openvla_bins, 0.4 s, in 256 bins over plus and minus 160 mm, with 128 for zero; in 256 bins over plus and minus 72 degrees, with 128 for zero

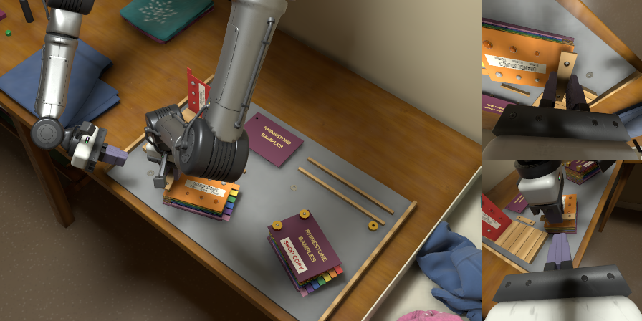R -279 -5 1523, 92 33 23, -15 80 -58, 0. L -162 22 1558, 0 59 81, -95 -25 19, 19. Base. Camera 2185, 0 -58 -81

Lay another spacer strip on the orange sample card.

128 128 128 128 128 128 0 128 130 131 128 128 128 0 128 128 128
